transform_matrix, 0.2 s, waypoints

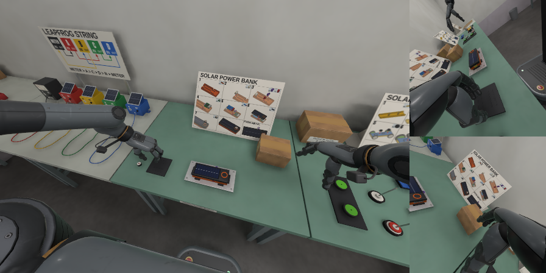R 437 -270 183, 0 0 -100, 94 34 0, 96, tips 17 -13 122, 29 106 123, 6 107 125, -18 107 121. L 430 323 60, 1 0 -100, -19 98 0, 36, tips 17 -21 124, 26 -73 125, 6 -73 125, -13 -40 67. Base. Camera 128 17 593, 66 14 -74, 21 -98 0
right matrix: -0.341 0.940 0.002 0.437 0.940 0.341 0.000 -0.270 0.000 0.002 -1.000 0.183; gripper: 0.096; thumb: 0.017 -0.013 0.122; index: 0.029 0.106 0.123; middle: 0.006 0.107 0.125; ring: -0.018 0.107 0.121
left matrix: -0.983 -0.186 0.010 0.430 -0.186 0.983 0.001 0.323 -0.010 -0.001 -1.000 0.060; gripper: 0.036; thumb: 0.017 -0.021 0.124; index: 0.026 -0.073 0.125; middle: 0.006 -0.073 0.125; ring: -0.013 -0.040 0.067
base: 0.000 0.000 0.000

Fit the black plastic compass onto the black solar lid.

right matrix: -0.341 0.940 0.001 0.437 0.940 0.341 0.000 -0.270 0.000 0.001 -1.000 0.183
left matrix: -1.000 -0.030 0.002 0.424 -0.030 1.000 -0.002 0.354 -0.002 -0.002 -1.000 0.053; thumb: 0.017 -0.020 0.124; middle: 0.006 -0.073 0.124
